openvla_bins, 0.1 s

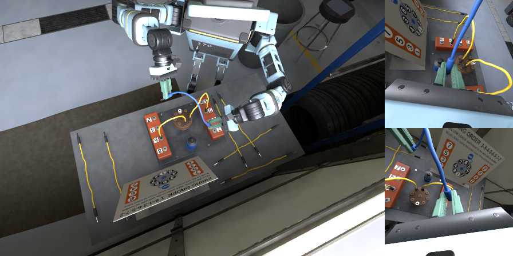R -104 -139 754, 6 87 49, -52 45 -73, 14. L 86 -14 847, -79 27 55, -14 -95 27, 14. Base. Camera 1071, 6 -33 -94

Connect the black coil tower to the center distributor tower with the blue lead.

128 128 128 128 128 128 0 128 128 128 128 128 128 0 128 129 126
